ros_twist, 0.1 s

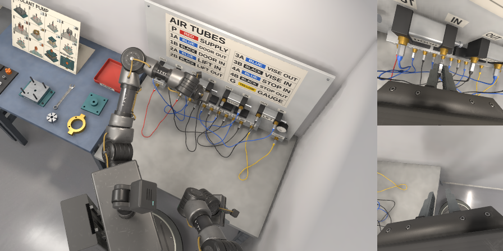R 408 -118 280, 43 -21 -88, -43 -90 0, 28. L 520 451 211, 38 19 -90, 70 -70 15, 12. Base. Camera 110 -330 1692, 18 40 -90, 94 -32 5

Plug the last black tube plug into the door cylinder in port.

right_twist: {linear: {x: 0.000, y: 0.000, z: 0.000}, angular: {x: 0.00, y: 0.00, z: 0.00}}
right_gripper: {position: 0.028}
left_twist: {linear: {x: 0.024, y: 0.026, z: 0.001}, angular: {x: 0.00, y: 0.00, z: 0.00}}
left_gripper: {position: 0.000}
cmd_vel: {linear: {x: 0.000, y: 0.000}, angular: {z: 0.00}}
